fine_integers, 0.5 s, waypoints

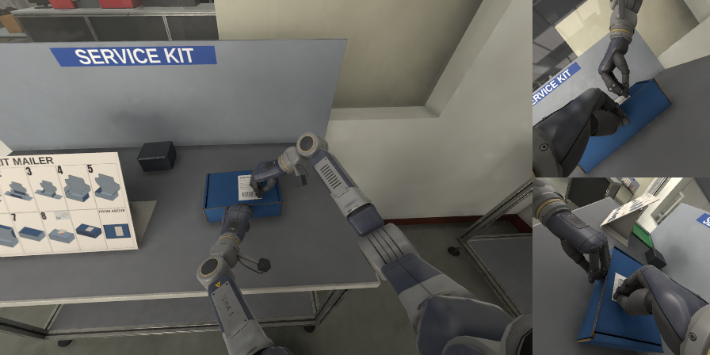R 576 -8 938, 2 14 -99, 11 98 15, 0, tips 14 50 121, 22 51 125, 4 51 124, -12 51 121, -28 53 109. L 514 35 902, 65 -15 -74, -72 16 -67, 0, tips 15 -61 116, 22 -45 123, 5 -49 125, -12 -49 121, -27 -53 110. Base. Camera 114 -5 1473, 71 -3 -71, -5 -100 0
57573,-842,93800,1810,31187,2277,0,1356,5042,12104,2214,5101,12539,360,5081,12429,-1204,5101,12141,-2794,5252,10947,51426,3528,90189,-16083,20123,-7722,0,1455,-6121,11638,2172,-4512,12339,458,-4941,12486,-1230,-4939,12127,-2712,-5310,10959,0,0,0

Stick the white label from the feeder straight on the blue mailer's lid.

57559,-1180,95427,1884,31224,2207,0,1856,7191,10904,1914,3498,11738,507,4357,12035,-1205,5095,12143,-2789,5248,10948,50115,3905,90580,-16082,20142,-7727,0,1907,-7295,10923,1950,-3311,11780,517,-4082,12050,-1296,-5045,12152,-2702,-5307,10959,18,-1,0
